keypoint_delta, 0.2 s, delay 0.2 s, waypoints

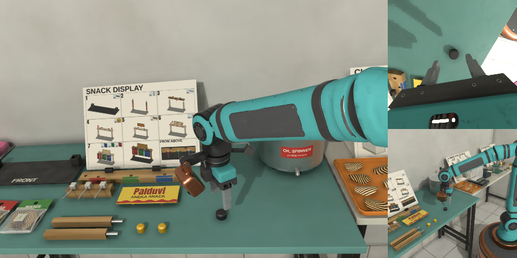R 10 573 644, 0 100 1, 39 0 -92, 62. Camera 641, -5 48 87, 99 11 0

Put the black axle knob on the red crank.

R496516496497500498498500499
